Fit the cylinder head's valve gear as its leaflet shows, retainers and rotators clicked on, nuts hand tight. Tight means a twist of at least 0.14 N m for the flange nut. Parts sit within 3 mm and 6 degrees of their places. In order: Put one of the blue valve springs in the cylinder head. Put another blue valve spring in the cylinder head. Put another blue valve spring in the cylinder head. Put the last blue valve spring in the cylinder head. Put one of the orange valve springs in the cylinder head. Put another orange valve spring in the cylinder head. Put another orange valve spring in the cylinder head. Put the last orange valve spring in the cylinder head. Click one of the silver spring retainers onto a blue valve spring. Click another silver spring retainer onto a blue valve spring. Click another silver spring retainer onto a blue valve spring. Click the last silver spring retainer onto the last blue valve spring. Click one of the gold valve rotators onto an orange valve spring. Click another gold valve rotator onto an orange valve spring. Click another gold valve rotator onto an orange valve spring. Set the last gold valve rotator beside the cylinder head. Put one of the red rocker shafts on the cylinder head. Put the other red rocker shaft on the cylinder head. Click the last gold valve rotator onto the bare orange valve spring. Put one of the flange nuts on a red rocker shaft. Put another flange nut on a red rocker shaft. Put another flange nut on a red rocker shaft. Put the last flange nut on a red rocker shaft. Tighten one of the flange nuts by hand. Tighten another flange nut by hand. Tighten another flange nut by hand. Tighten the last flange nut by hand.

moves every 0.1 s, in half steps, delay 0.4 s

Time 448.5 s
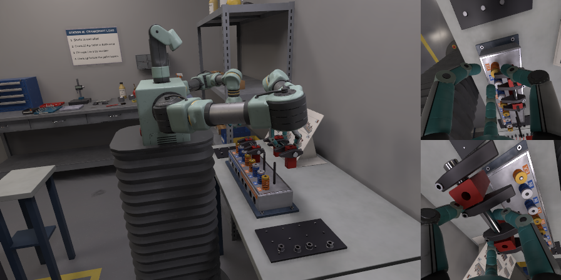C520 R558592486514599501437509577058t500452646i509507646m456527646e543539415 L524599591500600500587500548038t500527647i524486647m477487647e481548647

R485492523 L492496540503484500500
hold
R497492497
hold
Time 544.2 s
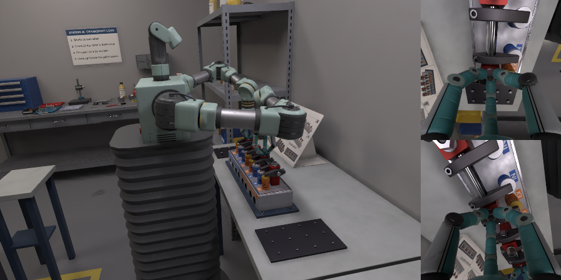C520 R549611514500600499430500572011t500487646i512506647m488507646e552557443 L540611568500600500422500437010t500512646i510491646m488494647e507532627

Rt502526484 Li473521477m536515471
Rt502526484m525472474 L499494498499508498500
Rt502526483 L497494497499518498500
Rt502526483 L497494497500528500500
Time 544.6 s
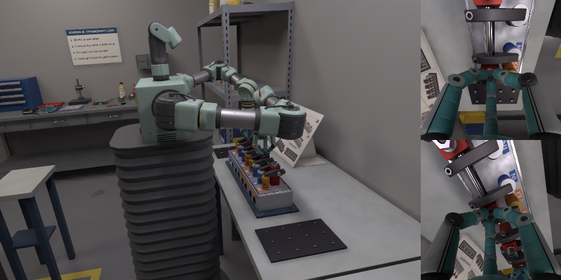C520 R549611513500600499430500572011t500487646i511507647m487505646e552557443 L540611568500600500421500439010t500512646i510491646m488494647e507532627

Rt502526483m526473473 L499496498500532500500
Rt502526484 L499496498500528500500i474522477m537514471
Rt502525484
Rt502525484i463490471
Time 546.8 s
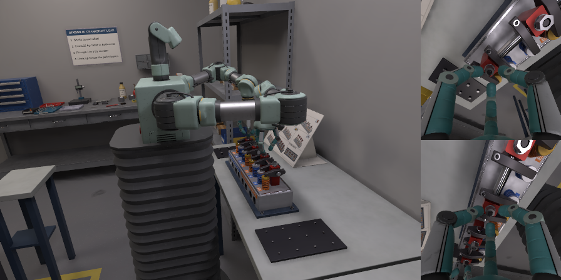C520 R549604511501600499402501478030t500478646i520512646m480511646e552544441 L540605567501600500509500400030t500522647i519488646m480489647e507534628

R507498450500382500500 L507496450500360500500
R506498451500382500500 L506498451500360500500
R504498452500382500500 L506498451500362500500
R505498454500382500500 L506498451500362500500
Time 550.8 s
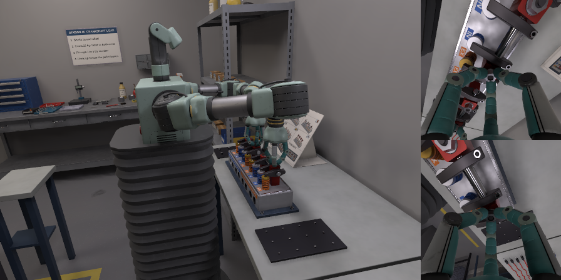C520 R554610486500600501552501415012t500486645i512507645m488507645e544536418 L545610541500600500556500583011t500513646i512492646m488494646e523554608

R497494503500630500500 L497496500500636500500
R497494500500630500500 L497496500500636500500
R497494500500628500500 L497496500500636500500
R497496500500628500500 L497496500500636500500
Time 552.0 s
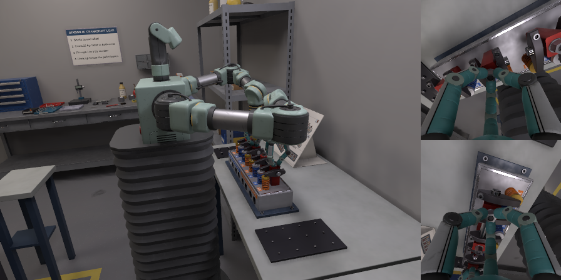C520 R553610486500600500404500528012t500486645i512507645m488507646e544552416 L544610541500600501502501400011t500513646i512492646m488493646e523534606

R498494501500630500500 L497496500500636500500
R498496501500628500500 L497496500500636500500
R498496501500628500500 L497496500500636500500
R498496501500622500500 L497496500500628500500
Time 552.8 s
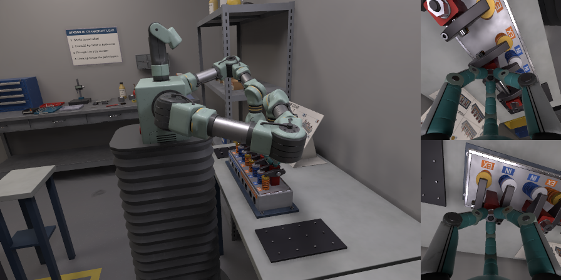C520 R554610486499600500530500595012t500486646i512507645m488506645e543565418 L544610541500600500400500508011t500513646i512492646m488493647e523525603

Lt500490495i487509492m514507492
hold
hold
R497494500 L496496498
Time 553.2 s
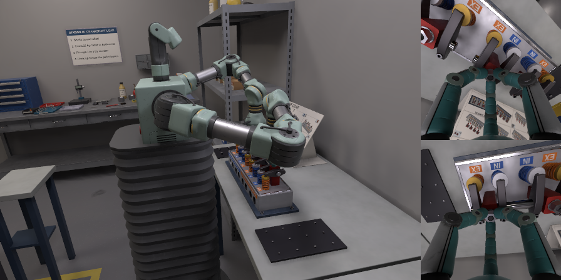C520 R554610486499600500547500588012t500486645i512507645m488506646e543566418 L544610541500600500404500527012t500513646i512492646m488493647e523525603

hold
L496494498
Lt500488494i485510491m517508491
Lt500486493i484511489m518509489
Lt500485493i482512488m520510488
hold
R497494500500474500500t500505498i495497497m505496497 L496496498499476498500t500493497i491506495m511505495
R497492500500430500500t500501500i499500500m501500500 L497496497499432498500t500501500i500501500m500501500
R497492500500390500500t500498500i501501500m499501500 L496496498500392500500t500502500i501499500m499500500
R497494500500370500500t500497500i503501500m498502500 L497496500500370500500t500503500i502498500m498499500
R497496500500364500500t500496499i504501499m497502499 L497498500500364500500t500503499i503497500m497499499
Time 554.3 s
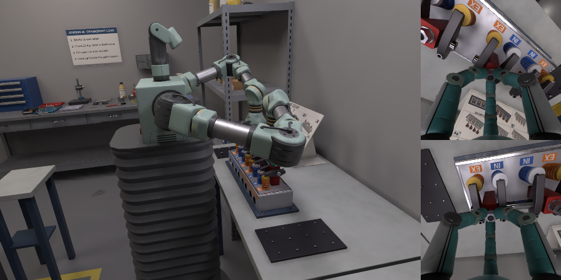C520 R554610486499600500544500590013t500485646i512507645m487506646e543566418 L544610541500600500403500524012t500513647i512492646m488493647e523525603

R496498498500364500500t500495500i505502500m495504500 L497500500500364500500t500508500i507496500m493498499e503534510
R497498500500364500500i505502500m495504500 L497498500500366500500t500507500i507496500m493498499
R496498501500364500500t500497501i504502501 L497498503500366500500i504498500m496498499
R497498503499364498500 L498498501500366500500m499499500
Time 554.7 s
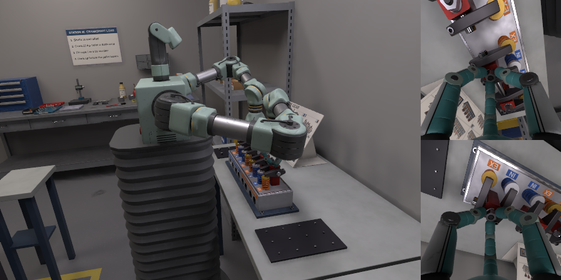C520 R554609486499600500472500596020t500482646i515509646m484508646e543559417 L544610541501600500411501454019t500517647i515491646m485490648e523528604

R497496500499364498500m500501501 L498498501499364498500
R498496501500364500500t500499500 L497498500500364500500
R498496501500364500500 L498498501502366499500
R498498501500364500500 L498498501500366500500
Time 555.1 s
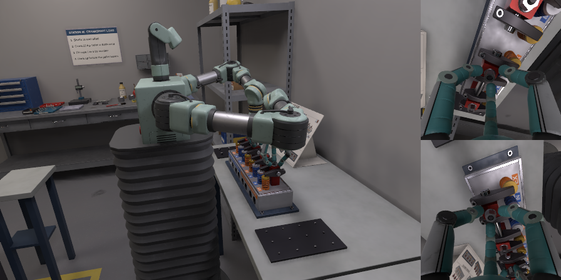C520 R553610486500600499410500543030t500478646i520511646m480511646e544552416 L544610541500600500474501403031t500524647i520488646m479488646e523533606

R497498500500364500500 L497498503500366500500
R497498500500364500500 L497498503499364498500
R497496500500364500500 L496498501500366500500
R497496500500364500500 L496498501500366500500
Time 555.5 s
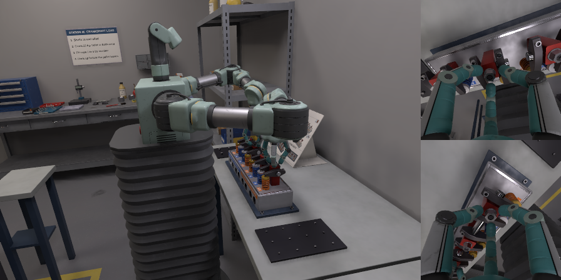C520 R554610486501600499408501461031t500477646i520512646m480512647e544546417 L545610541500600501555501416031t500524647i520488646m479488647e524538607

R496496501500364500500 L497498500500366500500
R497498500500364500500 L497498500502364499500e502542499
R498498501500364500500 L497498500500364500500
R498498501500364500500 L497498500500366500500
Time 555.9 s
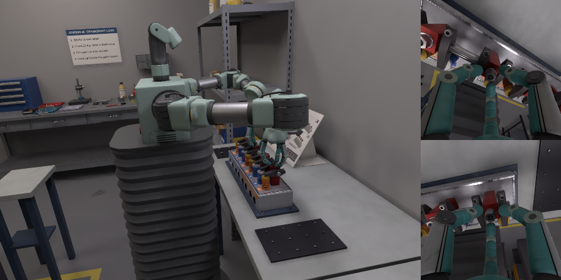C520 R554610486501600500468500405031t500477646i520512646m480512647e544540417 L545610541500600500599501484031t500524647i520488646m479488647e523544608

R498496501500364500500 L497498500500366500500
R497498500500364500500 L497498500500366500500
R497496500500362500500 L497498500500366500500
R497498500500362500500 L497498500500366500500
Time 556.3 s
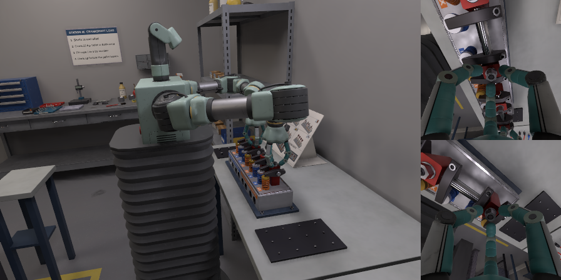C520 R554610486500600501550500413031t500477646i520512646m480512647e544535418 L544610541499600500577500563031t500524647i520488646m479488647e523551608

R498498501500364500500 L497498500500366500500
R498498501500390500500 L498498501500390500500
R498498501500434500500 L498498501500434500500
hold
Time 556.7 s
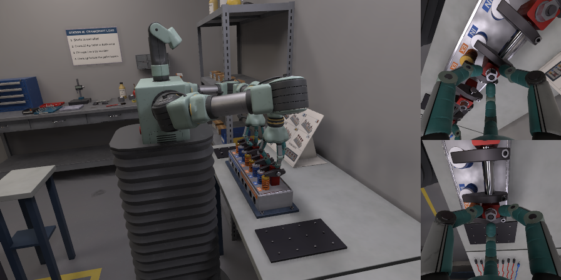C520 R554610486500600501598500480031t500477646i520512646m480512647e543531419 L544610541499600500505500600031t500524647i520488646m479488647e523558607

hold
hold
hold
hold
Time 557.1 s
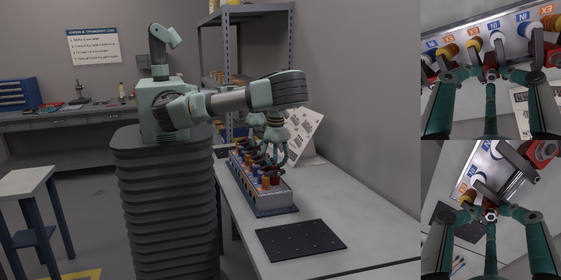C520 R554610486499600501595501530031t500477646i520512646m480512647e543528420 L544610541499600499457500590031t500524647i520488646m479488647e523563606

hold
R497498503 L498498501
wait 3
R497498500500502500500t500504500i497498500m504497499 L497498503502502499500t500495500i497502500m504503500
R497498500500512500500t500511500i490494500m510494499 L497498503502512499500t500487500i490506500m511506500
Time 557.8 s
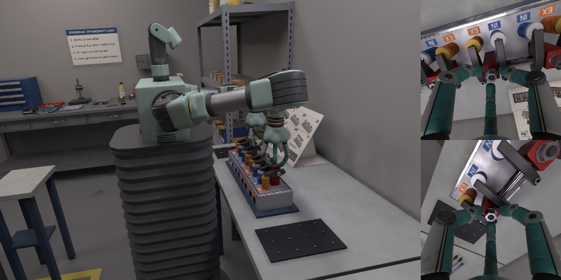C520 R554610486499600501595501530031t500477646i520512646m480512647e543528420 L544610541500600499457500590031t500524647i520488646m479488647e523563606

R497496500500550500500t500511500m510494500 L496498501500550500500m510506500
R497496500500594500500t500502499i496498499m504498499 L497498500500592500500t500494499i496503500m505503499
R497498500500624500500t500506496i492496495m508495495 L497498500500622500500m502501499
R497498500500634500500t500512493i485492490m515490490 L499498498500632500500t500492496i493505496m509505495e503466503
R497498500500636500500t500514493i483491489m517488489 L499498498500634500500t500487494i487509492m516508491
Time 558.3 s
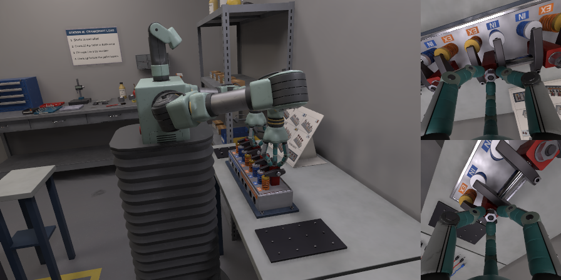C520 R554610486499600501598501520015t500485647i514508647m487508647e543529420 L544610541500600500466500594015t500514648i514492647m487492647e523562607

R497496500500636500500m516489489 L499498498500634500500t500483491i481511488m521511487
R497496500500636500500 L497496500500634500500
R497496500499636498500i484492491 L497496500500634500500m519511488
R497496500499636498500m515489490 L497496500500634500500
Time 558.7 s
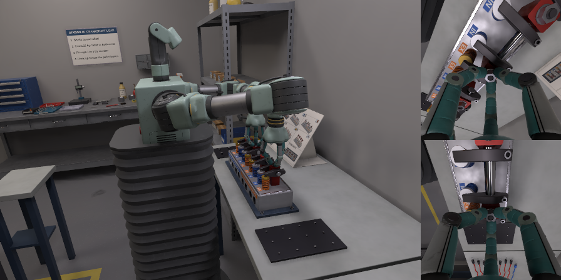C520 R554610486500600501583501445012t500486645i513506645m489507646e544533419 L545610541500600500542500591012t500514647i513493646m488493647e523555608

R497496500499636498500 L496496501500634500500
R497496500500636500500 L496496501500634500500
R497496500500636500500 L496496501500634500500
R497496500500636500500 L496496501500634500500
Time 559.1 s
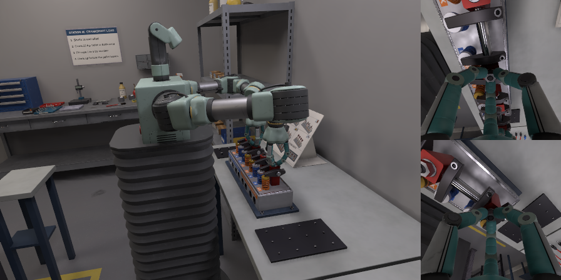C520 R554610486500600501514500401012t500486645i512506645m489507646e544538418 L545611541500600501595500530011t500513646i513493646m488493646e523548608

R498496501500636500500 L496496501500634500500
R498496501500636500500 L497496500500634500500
R497496500499636498500 L497496500500634500500
R497496500499636498500 L498496501502634499500
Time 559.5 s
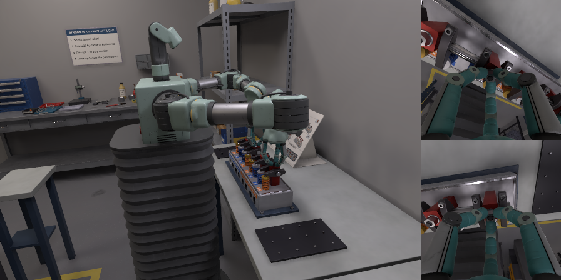C520 R554610486500600500436500424012t500485645i512506645m488507646e544544417 L545611541500600500586500450011t500513646i512493646m488493646e523541608

R497496500500636500500i485492491m516488489 L498496501502634499500
R497496500500636500500 L498496501502634499500
R497496500500636500500 L498496501500634500500
R497496500500636500500 L498496501500636500500
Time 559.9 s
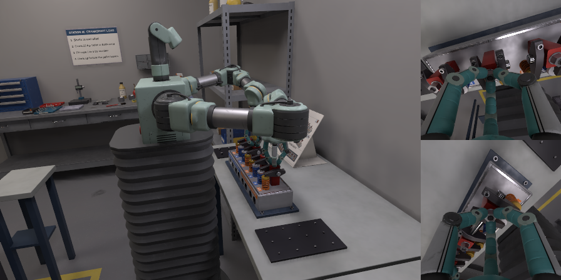C520 R553610486501600499400501497012t500486645i512507645m488507646e544550416 L545611541500600500521500402011t500513646i512493646m488493646e523536606

R497496500500636500500 L500496503500636500500
R497496500500636500500 L498496501500634500500
R497496500500636500500 L498496501500634500500
R497496500500636500500 L500496500500634500500
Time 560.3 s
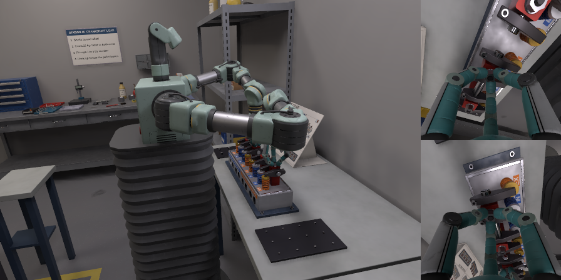C520 R553610486500600499432500573012t500486645i512507645m488507646e543556417 L544611541501600500442501419011t500513646i512493646m488493647e523530605

R497496500500628500500 L500496500500628500500
R497496500500588500500 L500496500500588500500
R497496500500544500500 L500496500502544499500
hold
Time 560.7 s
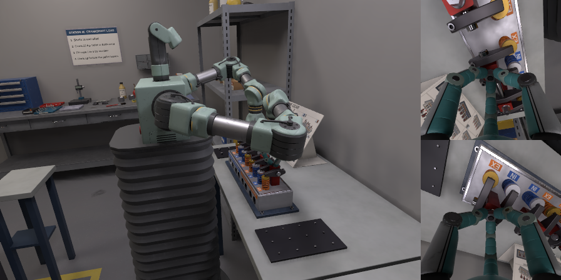C520 R554610486500600500509500600012t500486645i512507645m488507646e543563417 L544611541500600500401500489011t500513646i512493646m488493646e523526603

hold
hold
R497496500500454500500t500506497i493495496m509494495 L499496498499452498500t500492497i490506495m510506495
R497496500500408500500t500500501i499500500m501500500 L499496498499404498500t500501500i499500500m501500500
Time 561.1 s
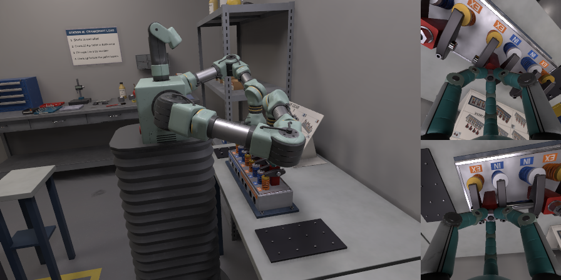C520 R554610486500600500547500588012t500486645i512507645m488507646e543566418 L544611541500600500404500528011t500513646i512493646m488493646e523524602

R499496498500374500500t500498500i501501500m499501500 L499496498499370498500t500501500i501499500m499499500
R497496500500368500500t500497500i503501500m498502500 L499498498500364500500t500502499i502498499m498499499
R497496500500366500500t500497499i504501499m497502499 L497498500500362500500t500502499i503497499m497499499
R497496500500366500500t500494500i506502500m495504500 L497498500500362500500t500507499i507495500m493497499
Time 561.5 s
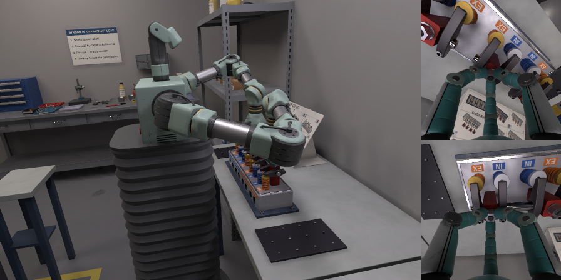C520 R554610486500600500525500597013t500485646i512508646m487507646e543564418 L544611541501600500400501504013t500514647i513493647m488493647e523525603

R497498500499366498500i506502500m494504500 L496498501499362498500t500508500i506496501m492497500
R496498501499368498500t500496501i504502501m496503501 L496498501499364498500t500505500i503498501m494498500e502536509
R496498501500366500500 L496498501499364498500m498499500
R497496503500366500500 L498498501500364500500
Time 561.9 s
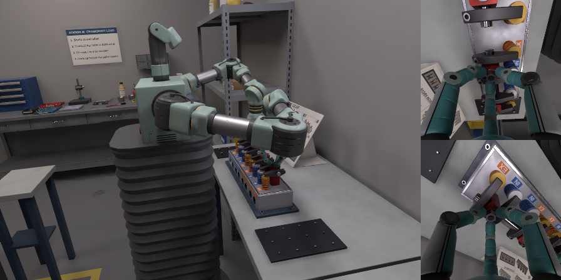C520 R554610486500600500446500584022t500481646i516510645m483509646e543557417 L545610541501600500431501428022t500519647i517490646m484490646e523529604

R498496501500366500500 L498498501500364500500m501500500
R498498501500368500500 L498498501500364500500
R497498500500368500500 L497498500500364500500
R498498501500368500500 L497498500500364500500
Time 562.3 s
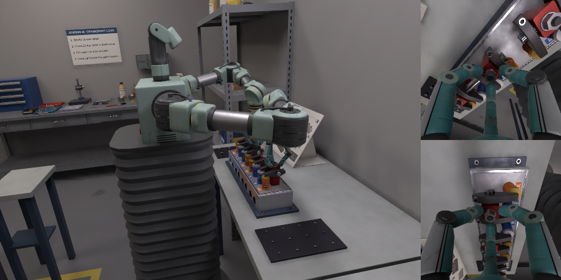C520 R553610486500600499401500516031t500477646i520512646m479512647e544551416 L545611541501600501508500400031t500524647i520488647m479488646e523535606

R498496501500366500500 L496498501500364500500
R497496500500366500500 L497498503500364500500
R497496500500366500500 L497498500499362498500
R497496500502366499500 L497498500500362500500
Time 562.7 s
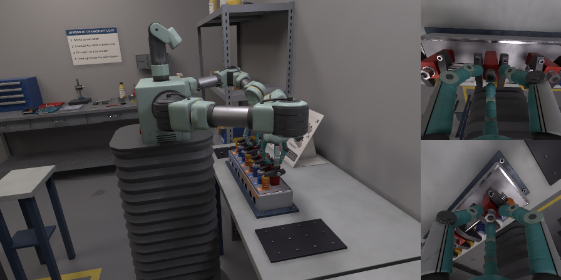C520 R554610486501600500421500439031t500477647i520512646m479512647e544545417 L545611541500600501580501440031t500524647i520488647m480488646e524541607

R497496500502366499500 L497498500500364500500
R497498500500366500500 L497498500500364500500
R497498500500368500500 L497498500502364499500
R498498501500368500500 L497498500500364500500e499548496
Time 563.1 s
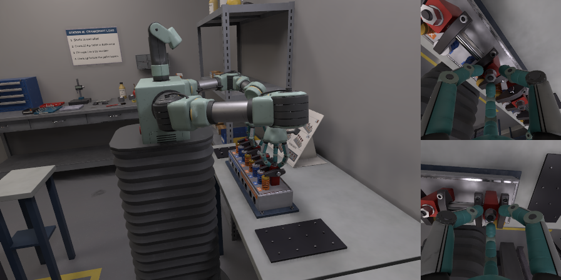C520 R554610486501600500492501400031t500477647i520512646m479512647e544539417 L545611541500600500598500521031t500524647i520488647m480488646e523547608

R498496501500368500500 L498496501500364500500
R498496501499366498500 L497498503500364500500
R497498500500366500500 L497498503500364500500
R497498500500374500500 L497498500500372500500
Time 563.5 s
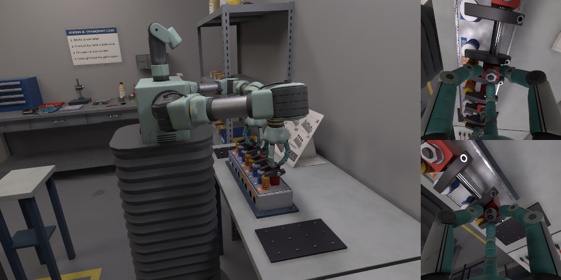C520 R554610486500600501568501427031t500477647i520512646m479512647e543534418 L545610541500600500549500587031t500524647i520488647m480488646e523554608

R497498500500412500500 L497498500500410500500
hold
L498498501
hold
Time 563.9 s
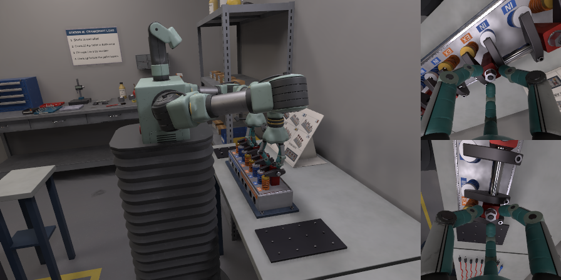C520 R554610486499600501600501500031t500477647i520512646m479512647e543530419 L544610541500600499468501595031t500524647i520488647m480488646e523562607

R496496501500500500500
Rt500504500i497498500m504498500 Lt500496500i496502500m503502500
R497498500500502500500t500512500i490494500m511494500 Lt500488500i490506500m510506500
R497498500500512500500i490494500 L497496500500510500500t500488500
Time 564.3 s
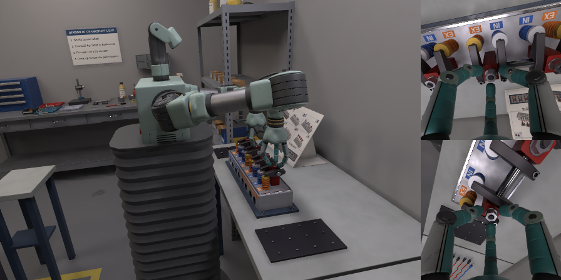C520 R554610486499600501598500518031t500477647i520512646m479512647e543529420 L544610541500600499451500587031t500524647i520488647m480488646e523564606

R498498501500550500500t500504498i494497497m506496497 L497496500500550500500t500495500i495503500m504503500
R498498501500592500500t500507495i489493493m510494493 L497498500500594500500t500498499i498501499m502501500
R498498501500622500500t500509495i487493492m512493492 L498498501500624500500t500493496i492506495m508504496
R497496500500630500500t500510495i487493493m512493493 L497498500500634500500t500487494i485510491m515507492
R497496500500632500500t500511495i485492492m513492493 L497498500499636498500t500483491i481513487m519510488
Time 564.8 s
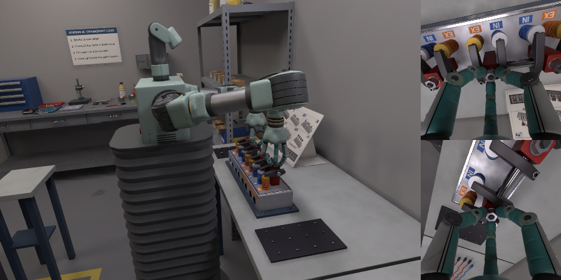C520 R554610486499600501599501514015t500486647i514508648m487508648e543529419 L544610541500600499454500589014t500515648i513492648m487492647e523563606

R497496500500634500500t500512494i484491490m515491491 L497498500499636498500
R497496500500634500500t500513493i483491490m516491490 L497498500500636500500
R497496500499634498500e503520500 L497496500500636500500t500485492
R497496500499632498500 L497496500500636500500
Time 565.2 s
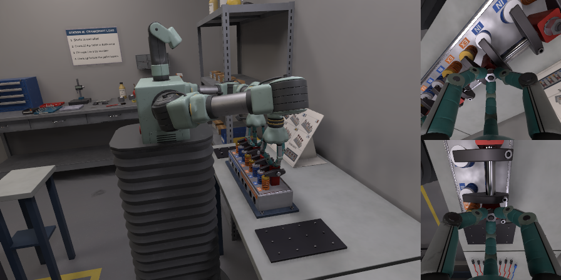C520 R554610486500600501584501446013t500486646i513507646m488507646e544534418 L544611541499600500526500597012t500514647i512492647m488493646e523555608

R497496500500632500500 L497498500500636500500
R497496500500634500500 L497496500500636500500
R497496500500634500500 L497496500500636500500
R497496500500634500500 L497496500500636500500
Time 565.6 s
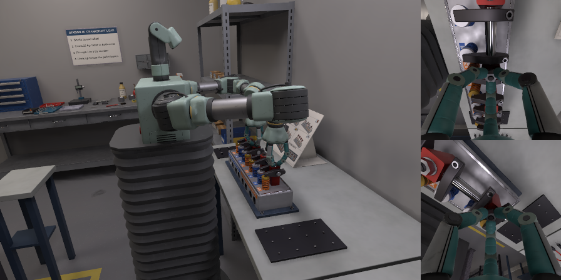C520 R554610486500600501516501401012t500486646i512507646m488506646e544538418 L545611541499600500589500545011t500514646i512493647m488493646e523548608

R499496498500632500500 L497496500500636500500
R499496498500632500500 L497496500500636500500
R497496500500634500500 L497496500500636500500
R497496500500634500500 L497496500500636500500
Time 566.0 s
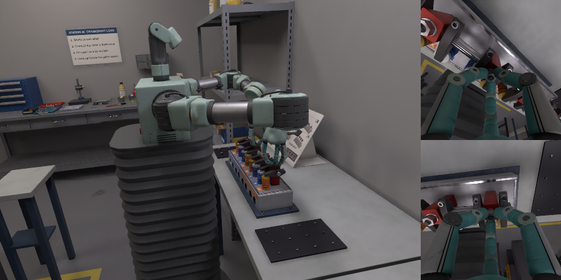C520 R554610486501600500439501421012t500486646i512507646m488506646e544543417 L545611541499600501593501463011t500514646i511493647m488493646e524541607

R497496500500634500500i485490490 L497496500500636500500
R497496500500632500500 L497496500500636500500i482514488
R497496500500632500500 L497496500500636500500
R497496500500632500500 L497498500500636500500
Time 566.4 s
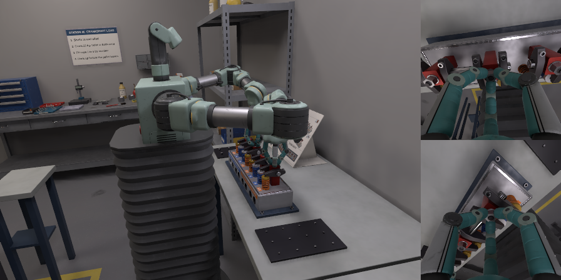C520 R554610486501600500400501492012t500486645i512507646m488506646e544549416 L545611541500600501534501406011t500514646i511493647m488493646e524535606

R497496500500634500500 L497498500500636500500
R497496500500634500500 L497496500500636500500
R497496500500634500500 L497496500500636500500
R497494500500632500500 L497496500500636500500
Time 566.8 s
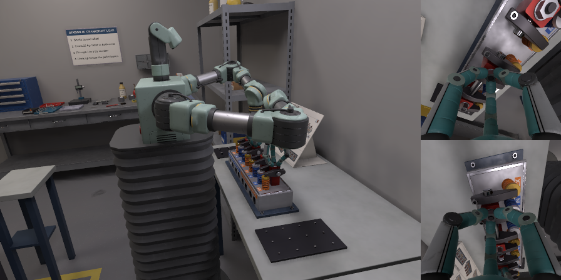C520 R554610486500600500426500567012t500486645i512507646m488507646e543556416 L544611541501600501452501412011t500514646i512493647m488493646e523530604

R497494500500624500500 L497496500500630500500
R497494500500586500500 L497496500500590500500
R497496500500544500500 L497496500500546500500
Rt500508496i489493494m509494495
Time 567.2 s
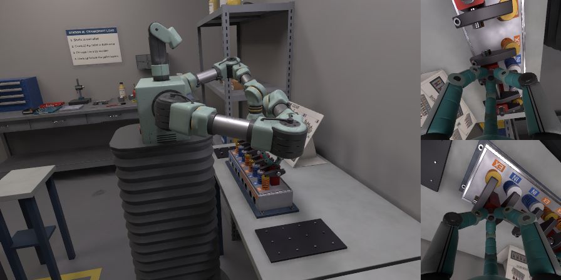C520 R554611486500600500500500600012t500486645i512507646m488507646e543562417 L544611541501600500403501477011t500514646i512493647m488493646e523526603

Lt500489495i488510492m513506493
hold
hold
hold
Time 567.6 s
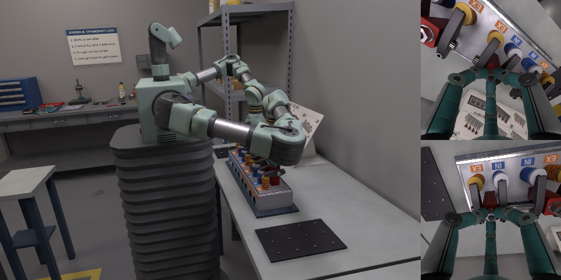C520 R554611486499600500547500588012t500486645i513507646m488507646e543566418 L544611541501600499404501528011t500514646i512493647m488493646e523524602

hold
L496496498
hold
hold
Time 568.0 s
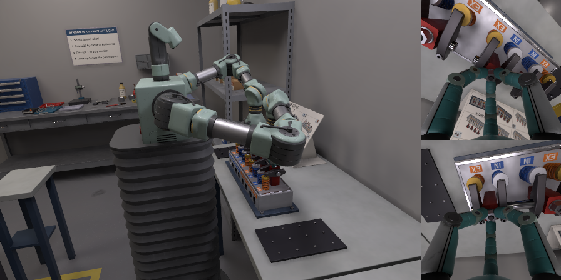C520 R554610486499600500547500588013t500486645i513507646m488507646e543565418 L544611541501600500404501528012t500514647i512493647m488493646e523524602

R497494500500452500500t500504498i494496497m505497497 L496496498500452500500t500494497i494505496m507504496
R497494500500404500500t500501500i499500500m501500500 L496496498500404500500t500501500i499500500m501500500
R497496500500368500500t500499500i502500500m499501500 L496498498500368500500t500502500i501499500m499500500
R497496500500360500500t500497500i503500500m498502500 L497498500500362500500t500503500i502498500m498500500
R496498501500358500500t500496500i504501500m497503500 L496498501500362500500t500503500i503498500m497500499e503536510
R497498503500360500500t500494500i505502500m495504500 L498496501499362498500t500507500i507495500m493498499
R496498501500360500500i505503500m495504500 L498498501499360498500m493498499
